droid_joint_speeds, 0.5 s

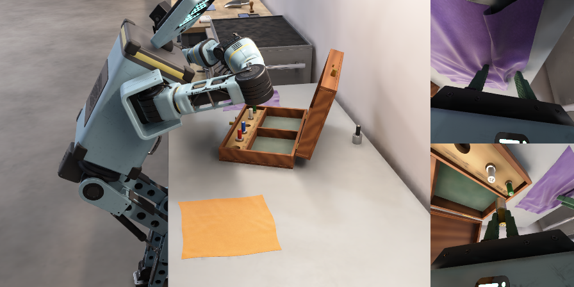R joints 140 34 -87 125 80 -80 68, 473 -59 142, 47 21 -86, -44 90 -1, 14. L joints 85 60 -48 125 63 -81 32, 520 255 17, 46 -20 -86, 40 92 0, 56. Torso joints 329. Base. Camera -9 -1659 794, 17 87 -47, 98 -21 -4

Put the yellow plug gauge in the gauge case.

[0.11, 0.30, 0.03, 0.32, 0.26, -0.18, 0.32, 1.00, 0.03, -0.01, 0.01, 0.00, 0.03, -0.03, 0.00, 0.49, 0.004, 0.000, 0.000, 0.000]
